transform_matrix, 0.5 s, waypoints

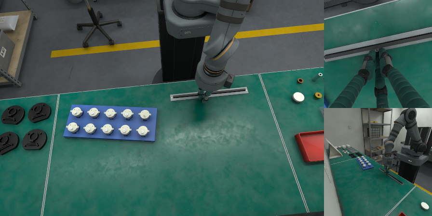R 402 11 815, 0 0 -100, -49 87 0, 11. Base. Camera 754 -163 1528, -42 0 -91, 10 99 -4
matrix: -0.869 -0.494 -0.001 0.402 -0.494 0.869 0.000 0.011 0.000 0.001 -1.000 0.815; gripper: 0.011
base: 0.000 0.000 0.000

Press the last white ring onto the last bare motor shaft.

matrix: -0.871 -0.491 -0.001 0.402 -0.491 0.871 0.001 0.011 0.001 0.001 -1.000 0.815; gripper: 0.016
base: 0.000 0.001 0.000
